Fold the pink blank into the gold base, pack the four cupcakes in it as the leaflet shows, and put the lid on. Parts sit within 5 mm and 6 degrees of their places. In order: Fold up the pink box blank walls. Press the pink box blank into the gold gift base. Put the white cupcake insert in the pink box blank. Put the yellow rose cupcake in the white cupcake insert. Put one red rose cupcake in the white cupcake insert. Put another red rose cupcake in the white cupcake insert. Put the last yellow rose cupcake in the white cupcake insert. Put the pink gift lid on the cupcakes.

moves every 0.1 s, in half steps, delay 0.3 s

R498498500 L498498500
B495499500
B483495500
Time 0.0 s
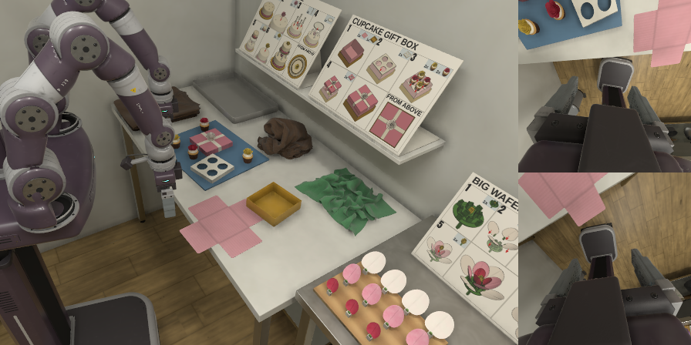C539 R444692451500600500530500404094e417573434 L431687526500600500530500405094e393572515

R495498497 B468491500
B456488500
B450486500
B452487501
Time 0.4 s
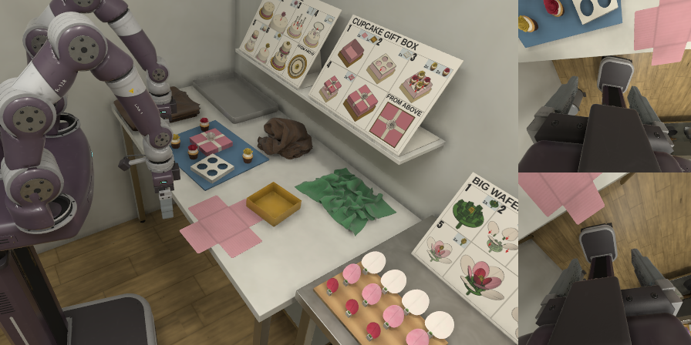C539 R439693448499600500530500404094e410573430 L427687524499600500530500405094e386572511

B461489501
B476493500
hold
hold
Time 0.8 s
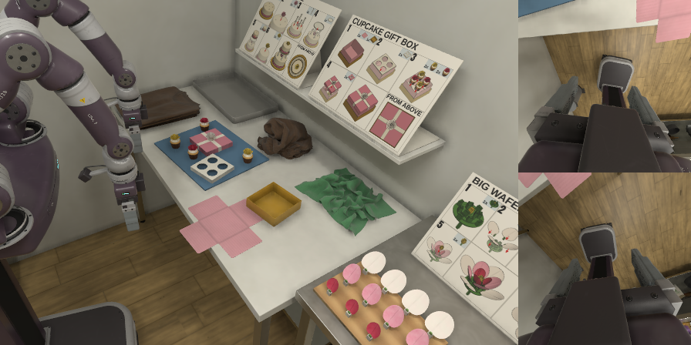C539 R421692437500600500530500405094e397573421 L408686512500600500530500405094e373572502

hold
hold
hold
hold
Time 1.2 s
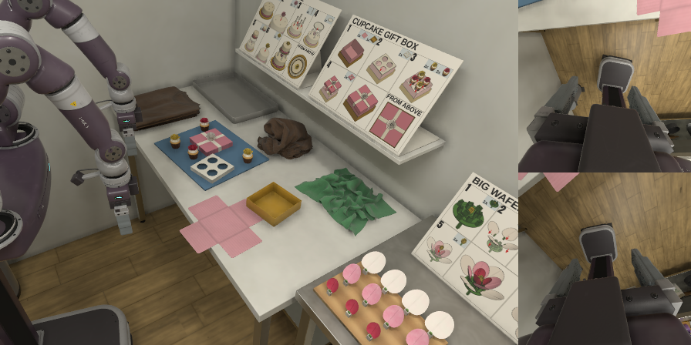C539 R420693436500600500530500404094e392573418 L407687511500600500530500405094e368572499

hold
hold
R507512506506508493460
R514524511512514484460 L498498500
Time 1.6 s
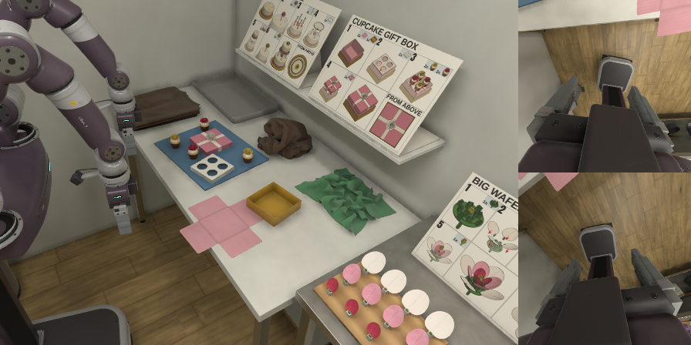C539 R419692435500600500530500405094e392573418 L406686510500600500530500405094e368572499

R515532514515520479460
R517534516518522477471e505528505 Le502500500
R517534514520520478500
R518530512517518481500
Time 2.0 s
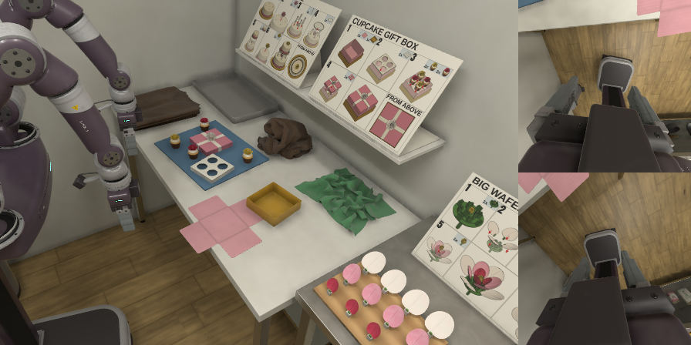C539 R422697437509599506521504402050e394576419 L406686511500600500530500405094e368572499

R514526511516516483500
R512522509515514487500
R511516505511512488500
R506514508511510490500
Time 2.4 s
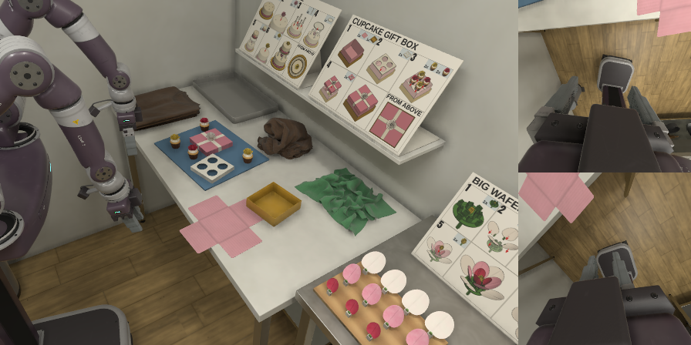C539 R426704440524596516509514401030e395582421 L406686511500600500530500405094e368572499

R504516509512510491500
R510522511517514488500
R517528514523518483500
R521532517527520482500
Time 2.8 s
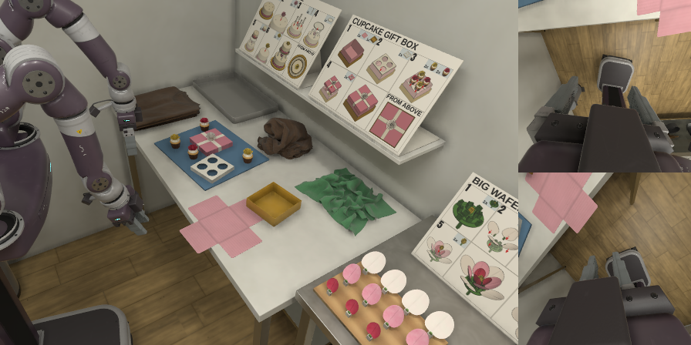C539 R428708442532592521502522402030e398587422 L406686511500600500530500405094e368572499

R521534517527520482500
R521534515529518482500
R519534517531518483500
R519532517531518483500
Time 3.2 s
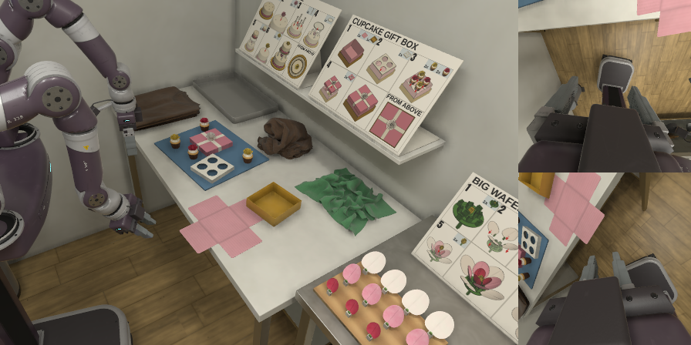C539 R433715446547583531492539408030e403598426 L406686511500600500530500405094e368572499

R517532516531518483500
R517532516532518485500
R517532516532516485500e456578477 Le504500501
R517530516532516485500e461580481 Le506500501
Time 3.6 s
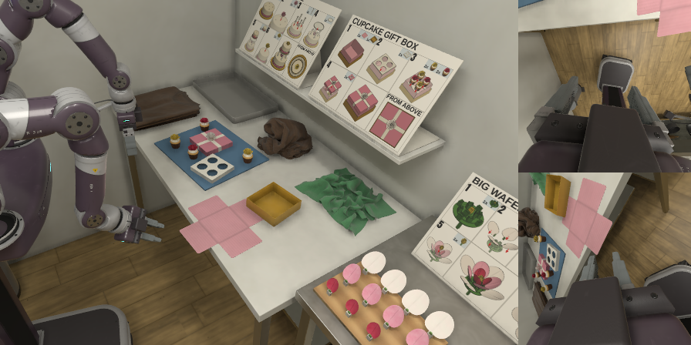C539 R437722449561568541486559421030e408614430 L406686511500600500530500405094e368572499

R513528515534514485500e493582504 Le506500501
R515532516534512487500
R518532519536512488500
R515532516536510488500
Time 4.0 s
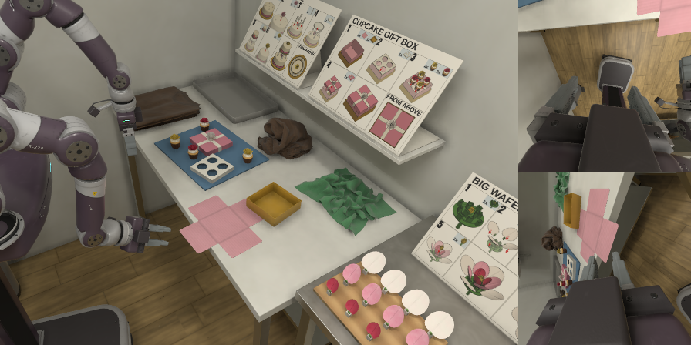C539 R441729453572551547485578439030e404631429 L406686510500600500530500405094e368572499

R511532513536510488500
R512530511536508488500
R513530513536506488500
R515532516536506488500
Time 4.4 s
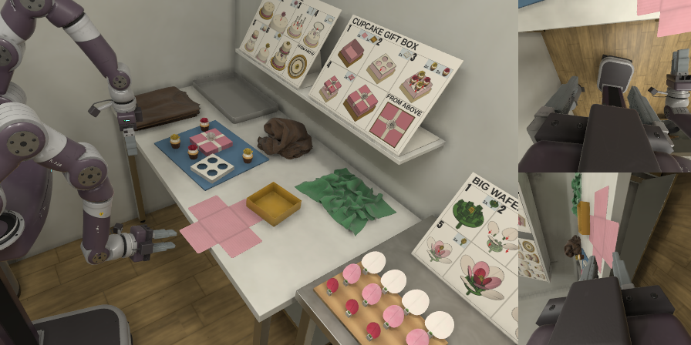C539 R445736457580531552489592462030e403650430 L406686511500600500530500405094e369572499

R513530515536504488500
R509526512531502491500
R508522510526502494500
R505514505515502495500
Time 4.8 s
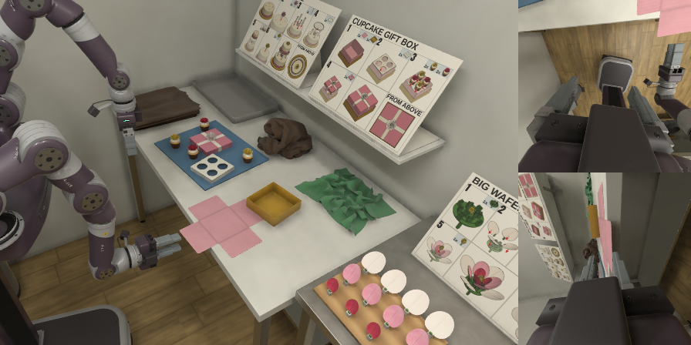C539 R448743460584509554497599488030e400669429 L406686511500600500530500405094e369572499

hold
hold
hold
hold
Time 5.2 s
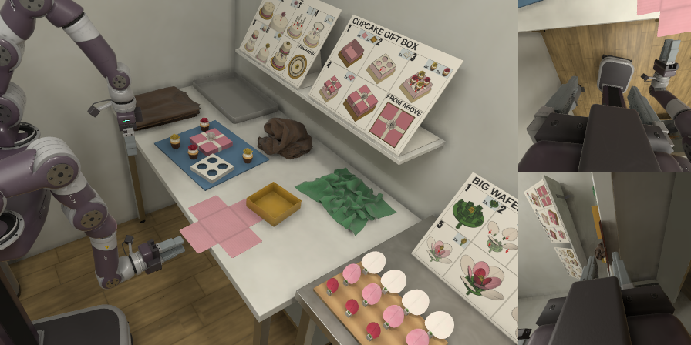C539 R450746462585499553500600500030e398678428 L406686511500600500530500405094e369572499

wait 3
R516498512
R531498524
R537498527
R531498524500500500471
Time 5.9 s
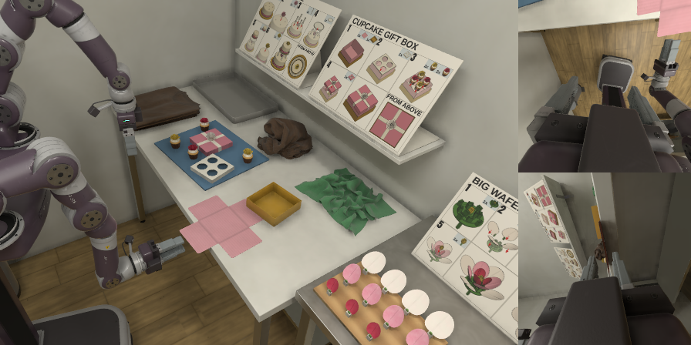C539 R450746462585500553500600500030e398678429 L406686511500600500530500405094e369572499

R521498515
hold
hold
R499500498
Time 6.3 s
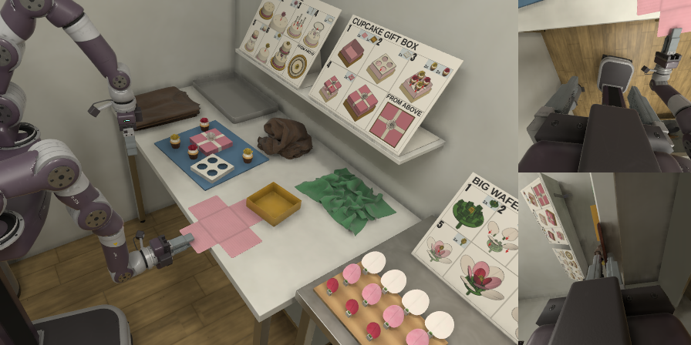C539 R458746468585499553501600500000e400679430 L406686511500600500530500405094e369572499

hold
hold
R498476500494500507500
R495454497490500516500
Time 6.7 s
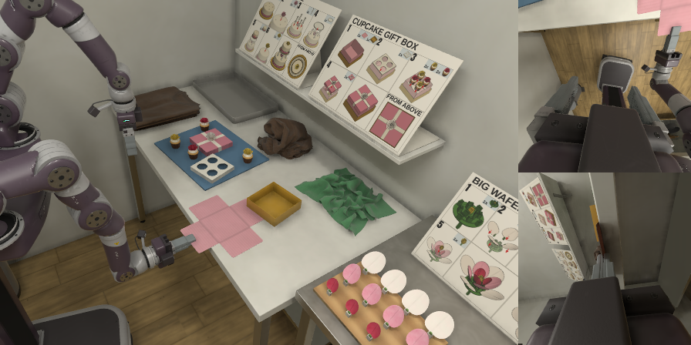C539 R458747468585500553500600500000e400679430 L406686511500600500530500405094e369572499

R486440490487500520500
R475438484485500519500
R472448479486500515500
R474464478491500510500
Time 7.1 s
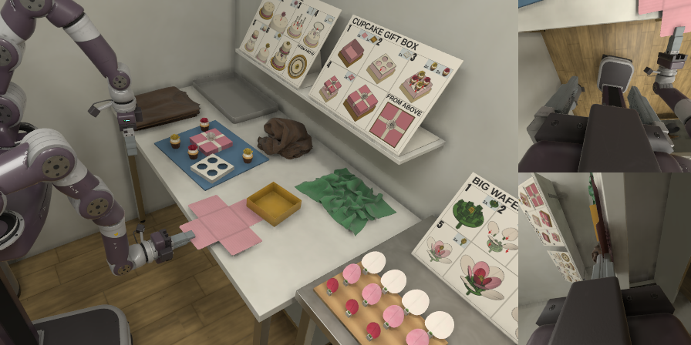C539 R457739467584511553491599494000e403664432 L406686511500600500530500405094e369572499

R485480484497500505500
R493492494
hold
hold
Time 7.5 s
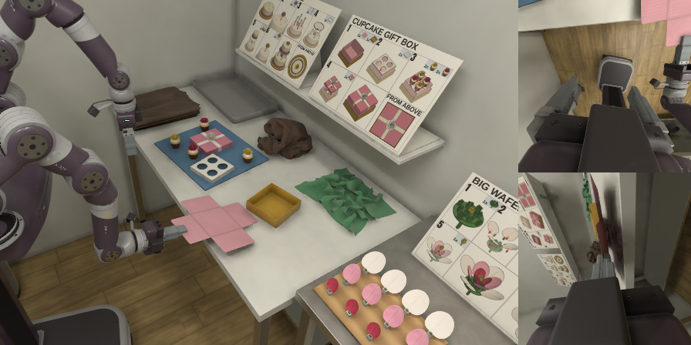C539 R452731463582523552482597487000e403650432 L406686511500600500530500405094e369572499

R498490500506500491500
R499482498512500482500
R497478497518500476500
R497474497521500474500
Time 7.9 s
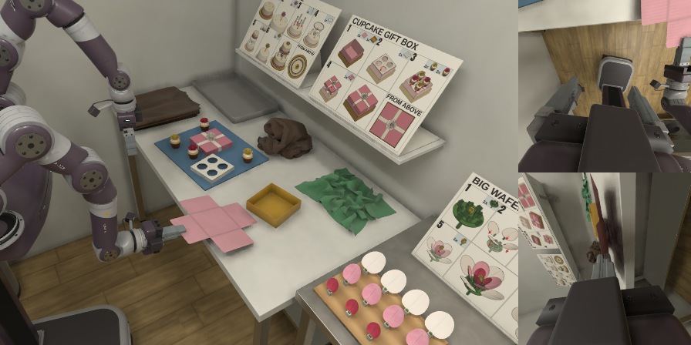C539 R452730463583520552484598488000e403650432 L406686511500600500530500405094e369572499

R495476497518500477500
R500482500512500482500
R526490510507498489500
R557496522503494497500
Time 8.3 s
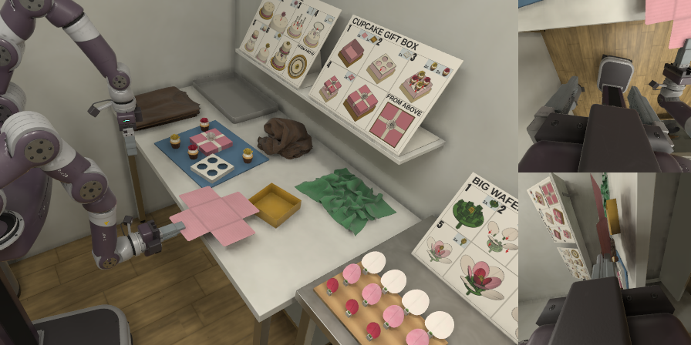C539 R451726463584499554500600501000e401658431 L406686511500600500530500405094e369572499

R579500529500492502500
R589502533497490505500
R593502534495490505500
R593502534495490505500
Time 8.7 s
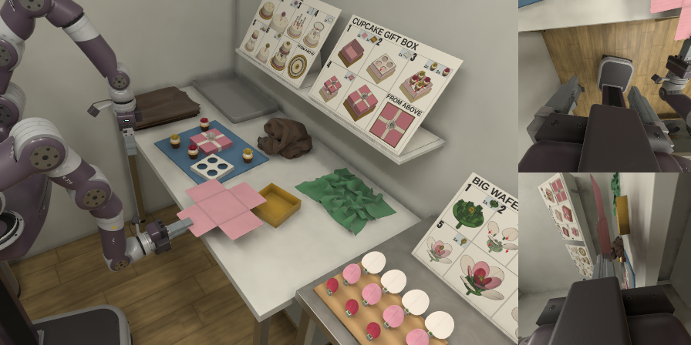C539 R462725467582494556505600504000e406661429 L406686511500600500530500405094e369572499

R593502534495490505500
R592504536495490505500
R592506536497490505500
R588508535497490503500
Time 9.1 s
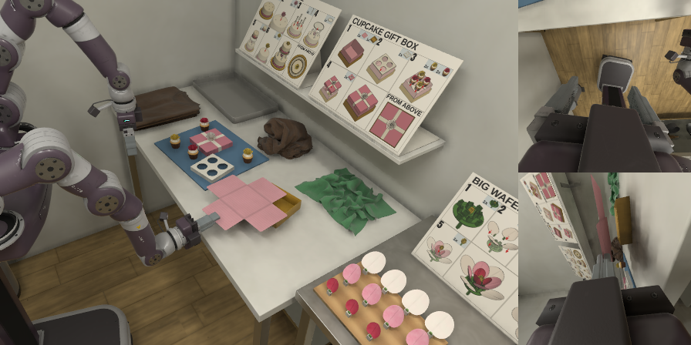C539 R482726475578497562502600502000e414664426 L406686511500600500530500405094e369572499

R576508528497492503500
R555508519498494501500
R529504509
R508500502500500502500
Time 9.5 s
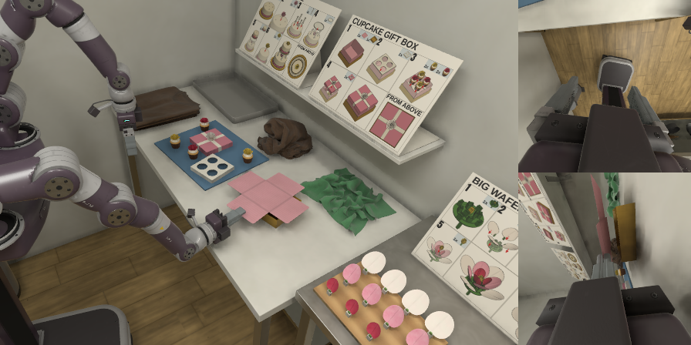C539 R501728483573499568501600501000e419674425 L407686511500600500530500405094e368571499

hold
hold
R496512499492502506500
R495524497485502513500
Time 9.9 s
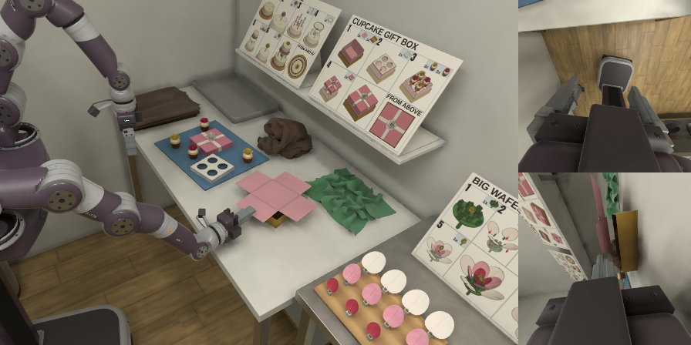C539 R505728484573499569500600501000e420678425 L406686511500600500530500405094e368571499

R494526499484500515500
R496520501487500513540
R498512501492500508540
R498506500495500503540
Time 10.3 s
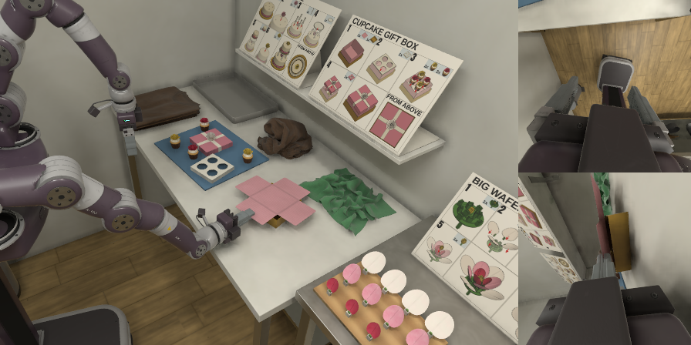C539 R504732484573510568493599493000e421674425 L406686511500600500530500405094e368571499

hold
hold
hold
hold
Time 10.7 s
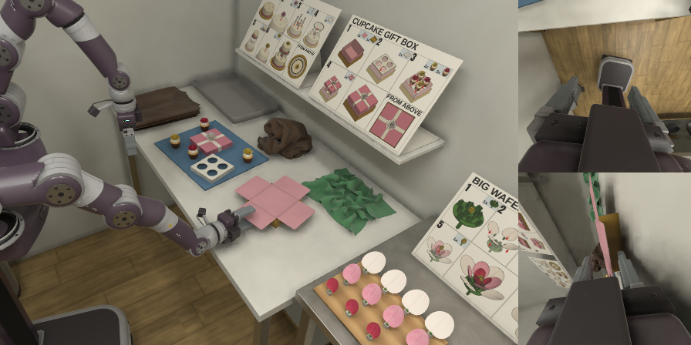C539 R504735484572516567490599488048e421673426 L406686511500600500530500405094e368571499

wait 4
R496496499
hold
hold
hold
R475496476 L509508498500488500460
R450494451500502500500 L519518498500476500460
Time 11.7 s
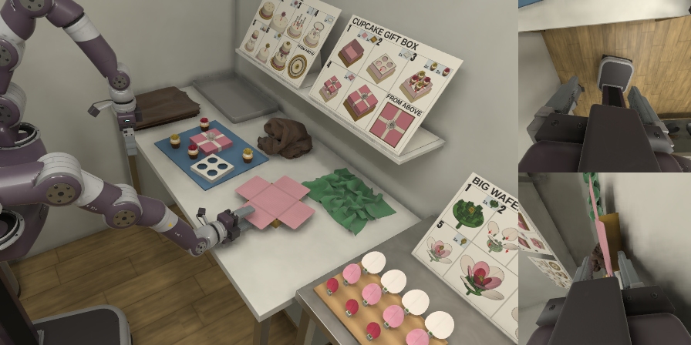C539 R504734484572516567490599488048e421672426 L406686511500600500530500405094e368571499

R441482427502508499500 L525524500500468500460
R447470411503514497500 L525526500500466498500
R457458404501518496500 L527528498500464498500
R464450401501522494500 L530528497500462498500
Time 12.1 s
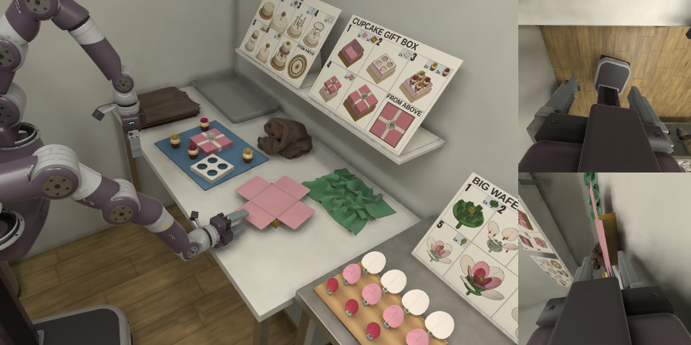C539 R496733475574515565489599489048e421664423 L410690511499600500544500410094e373574500

R466452400503526495500 L531526497500462498482
R465460395503528495500e482462465 L531526499500464498500e520514503
R464468393504530493500 L529528499500464498500e530528503
R460474390504530493500 L527528498500462500500e532532503
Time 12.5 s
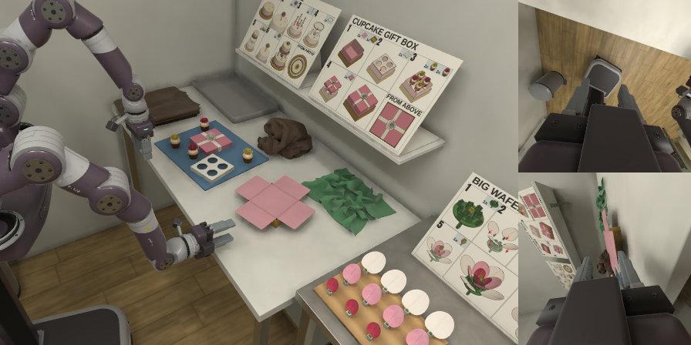C539 R487724454584513553490599491048e419651417 L416696510500600500567500425050e380580501

R458484389504532493500 L527528498500462500500e530530503
R457492387502536490500 L527528498500462498500e528530503
R457494387502536490500 L527530498500464498500e528530503
R459490388504536493500 L527530498500464498500e528532503
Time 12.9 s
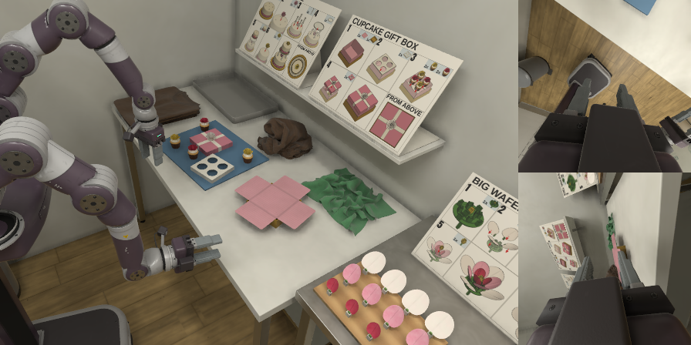C539 R479719431593509534492600495048e415646409 L423702510499600500585501447050e387586501

R460488384504536493500e501508461 L527528498500462498500e526532502
R460490382502536492500e504510456 L525528498500462498500e524532502
R465494395502532492500 L525528498500464500500e525532500
R471496415501526494500 L525528498500464500500e523532499
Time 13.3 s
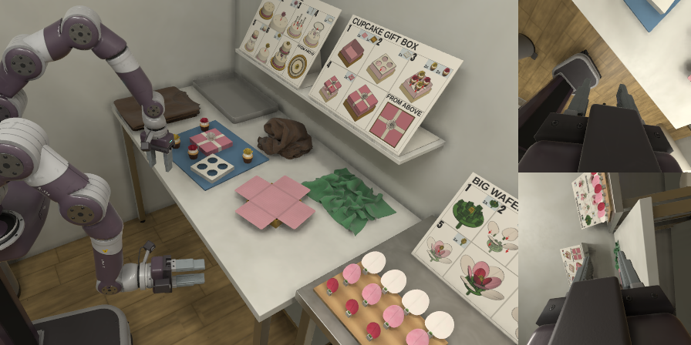C539 R470717407599504510496600499048e413647401 L429709510500600500596500472050e393593502

R483496451501516496500 L525528498500464498500e521530499
R492498482 L523528497500462498500e521532499
R497498497 L525528500500462498500e521532499
L523528499500464498500
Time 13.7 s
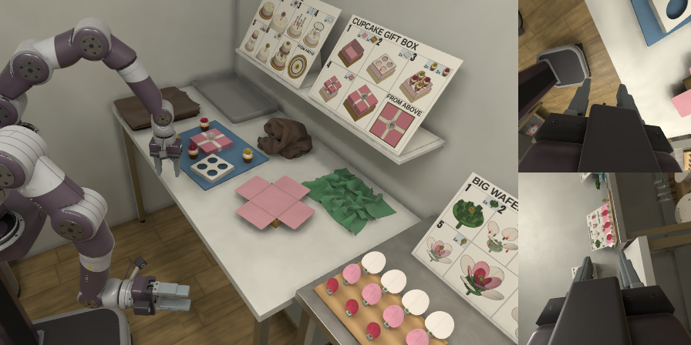C539 R465717391600501493499600500048e413648395 L434715509499600500600501496050e397598502

L519522498500470498500
L515516499500478498500
L508508500500488498500
hold
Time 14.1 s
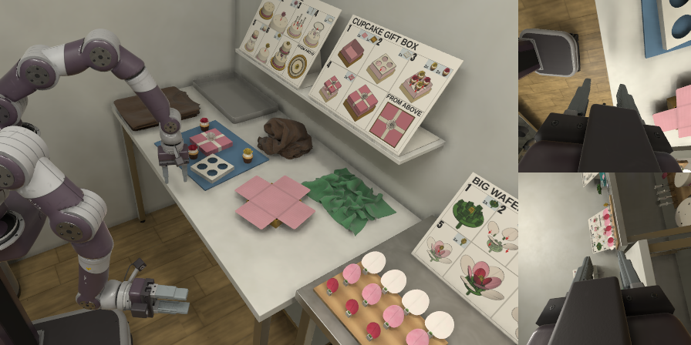C539 R465717390600500492500600500048e412648394 L440722509499600500597501525050e402606501

hold
hold
hold
hold
L496498501
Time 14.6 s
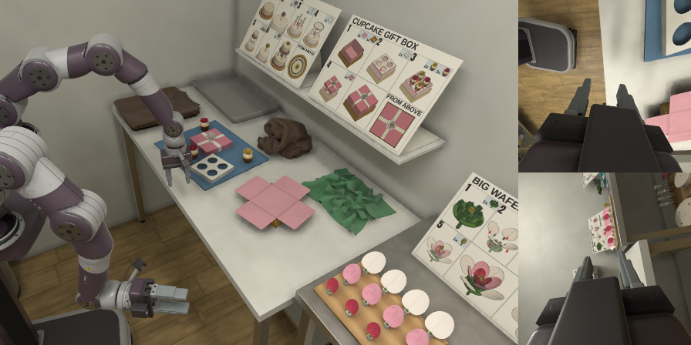C539 R464717390600500492500600500048e412648394 L441723509500600501595500530050e403608501

R498498501
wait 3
B502500499
B510502495
L498498500 B520504490
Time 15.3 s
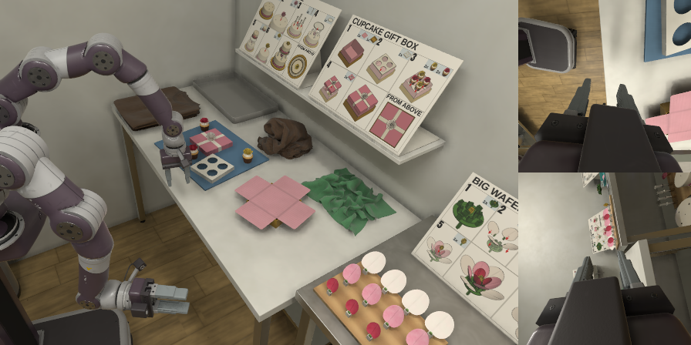C539 R464717390600500492500600500048e412649394 L441723509500600501595500530050e402608501

B531505484
B541507480
B549508476
B555509472
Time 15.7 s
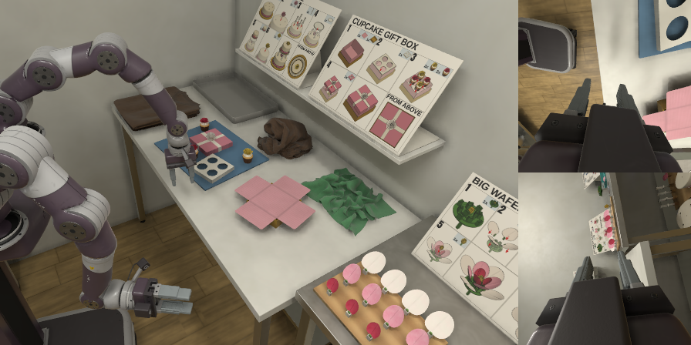C539 R469716389599500489500600500048e418649395 L449722509501600501596499528050e411608503

B560510470
B562510469
B562510469
B560509470
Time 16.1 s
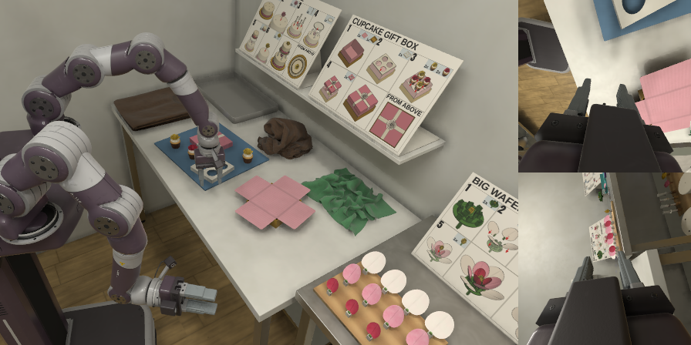C539 R486717389598500481500600500048e435649399 L476723510500600501598500520050e437608506

R496498499 B557509472
B551508474
B544507478
B534506483
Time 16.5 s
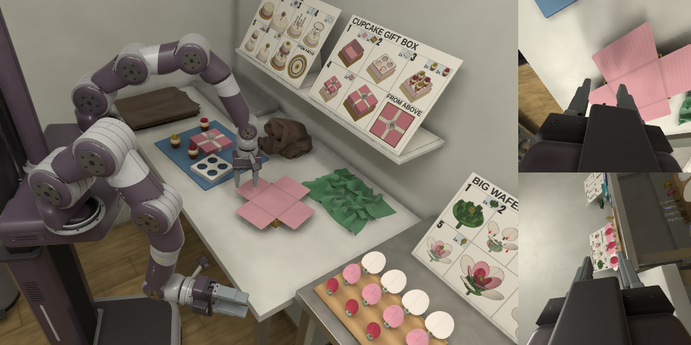C539 R505717387596500473500600500048e455649401 L505723508500600501599500511050e466607508

B524504488
B513502493
hold
hold
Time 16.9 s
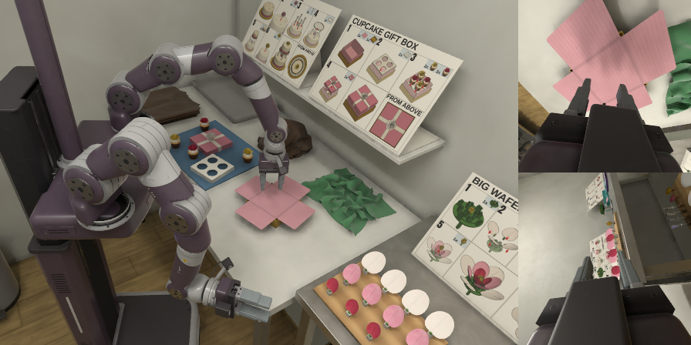C539 R516717384595500467500600500048e466649401 L523723505500600500600500506050e483607507

hold
hold
hold
hold
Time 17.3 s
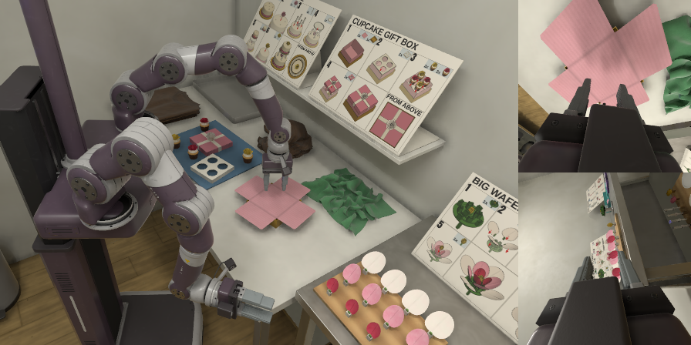C539 R516717384594500467500600500048e467649401 L523722505500600501600500506050e484607507

hold
hold
L498524501
L498552501
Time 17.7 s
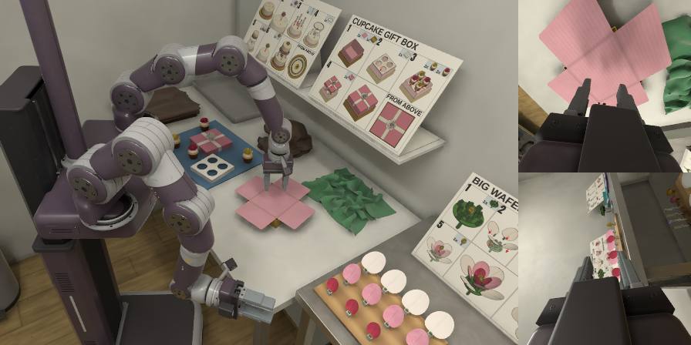C539 R517717384594500467500600500048e467649401 L523723505500600501600500506050e484607507

L498562501
L498552500
L498540500
L498528500
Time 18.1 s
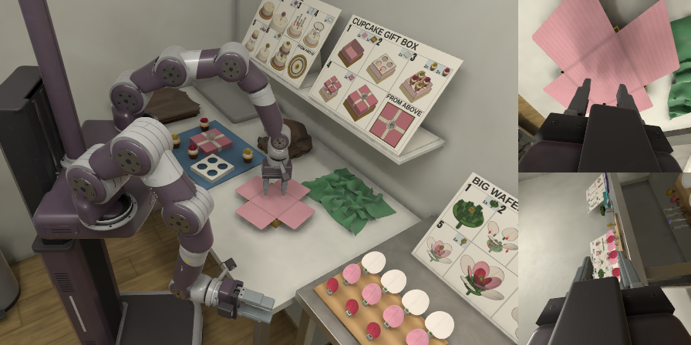C539 R516717384594500467500600500048e467649401 L523731505500600501600500506050e487615507

L498524500
L498530501
L498536501
L500530502
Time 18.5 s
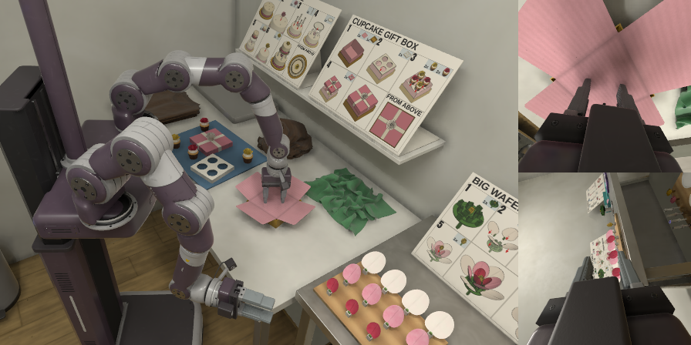C539 R516717384594500467500600500048e467649401 L523738505500600501600500506050e488620507

L498524501
L498520501
L498514501
hold
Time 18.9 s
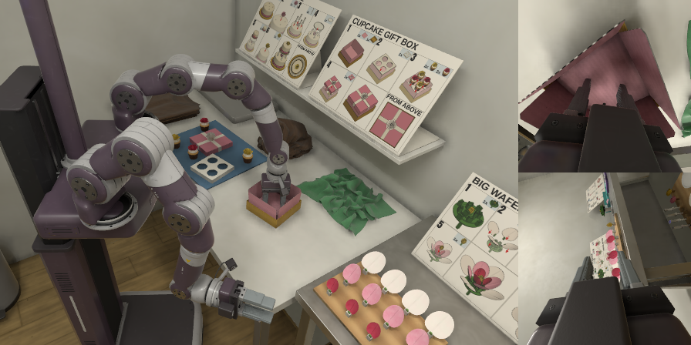C539 R517717384594500467500600500048e467649401 L523744505500600500600500506050e490626507

hold
L498466501
L498426501
L500396502
